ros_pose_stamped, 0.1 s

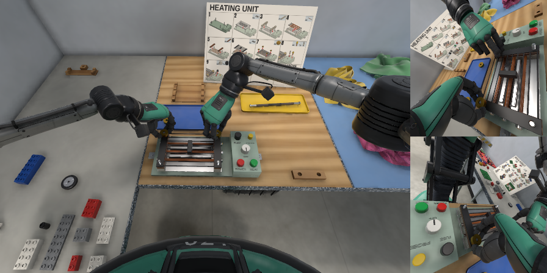R 459 -40 866, 0 -1 -100, -70 71 -1, 17, tips 13 30 124, 23 63 125, 6 61 124, -10 40 61, -21 40 55. L 460 137 866, -1 1 -100, -70 71 1, 17, tips 15 -31 123, 24 -64 124, 6 -63 123, -10 -41 57, -21 -40 52. Base. Head 0 52. Camera 99 0 1364, 57 0 -82, 0 -100 0
right_pose: {position: {x: 0.4588, y: -0.0403, z: 0.8663}, orientation: {x: 0.379, y: -0.925, z: 0.004, w: 0.002}}
right_gripper: {position: 0.0169}
right_thumb: {thumb_x: 0.0133, thumb_y: 0.0303, thumb_z: 0.1236}
right_index: {index_x: 0.0233, index_y: 0.0630, index_z: 0.1250}
right_middle: {middle_x: 0.0062, middle_y: 0.0613, middle_z: 0.1239}
right_ring: {ring_x: -0.0097, ring_y: 0.0398, ring_z: 0.0610}
right_little: {little_x: -0.0209, little_y: 0.0400, little_z: 0.0548}
left_pose: {position: {x: 0.4604, y: 0.1371, z: 0.8663}, orientation: {x: 0.378, y: -0.926, z: -0.007, w: 0.001}}
left_gripper: {position: 0.0175}
left_thumb: {thumb_x: 0.0154, thumb_y: -0.0312, thumb_z: 0.1234}
left_index: {index_x: 0.0238, index_y: -0.0644, index_z: 0.1243}
left_middle: {middle_x: 0.0058, middle_y: -0.0630, middle_z: 0.1235}
left_ring: {ring_x: -0.0099, ring_y: -0.0413, ring_z: 0.0575}
left_little: {little_x: -0.0215, little_y: -0.0403, little_z: 0.0522}
base: {forward: 0.0000, left: 0.0000, turn_left: 0.000}
head: {pan: -0.001, tilt: 0.909}

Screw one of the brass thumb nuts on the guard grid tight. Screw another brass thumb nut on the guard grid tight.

right_pose: {position: {x: 0.4579, y: -0.0401, z: 0.8669}, orientation: {x: 0.213, y: -0.977, z: -0.001, w: 0.001}}
right_gripper: {position: 0.0019}
right_thumb: {thumb_x: 0.0183, thumb_y: 0.0553, thumb_z: 0.1136}
right_index: {index_x: 0.0213, index_y: 0.0500, index_z: 0.1200}
right_middle: {middle_x: 0.0052, middle_y: 0.0523, middle_z: 0.1199}
right_ring: {ring_x: -0.0097, ring_y: 0.0398, ring_z: 0.0580}
right_little: {little_x: -0.0209, little_y: 0.0400, little_z: 0.0528}
left_pose: {position: {x: 0.4607, y: 0.1370, z: 0.8659}, orientation: {x: 0.216, y: -0.976, z: -0.003, w: 0.002}}
left_gripper: {position: 0.0026}
left_thumb: {thumb_x: 0.0184, thumb_y: -0.0573, thumb_z: 0.1132}
left_index: {index_x: 0.0220, index_y: -0.0513, index_z: 0.1201}
left_middle: {middle_x: 0.0052, middle_y: -0.0541, middle_z: 0.1202}
left_ring: {ring_x: -0.0100, ring_y: -0.0415, ring_z: 0.0573}
left_little: {little_x: -0.0214, little_y: -0.0410, little_z: 0.0511}
base: {forward: -0.0002, left: 0.0000, turn_left: 0.000}
